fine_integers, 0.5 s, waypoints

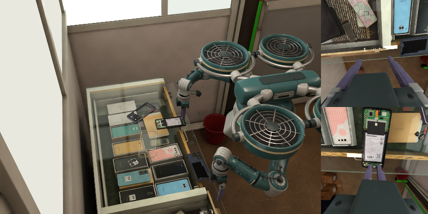R 334 -231 31, 0 0 -100, -5 -100 0, 13. L 330 278 77, 0 0 -100, 0 -100 0, 80. Camera 737 997 1305, -16 -71 -68, -98 22 0
33438,-23062,3076,-31401,736,21,1295,32981,27813,7708,31414,0,4,8000

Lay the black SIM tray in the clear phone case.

39727,-7714,5429,-29552,-4920,-5374,4195,32978,27819,7700,31416,2,2,8000
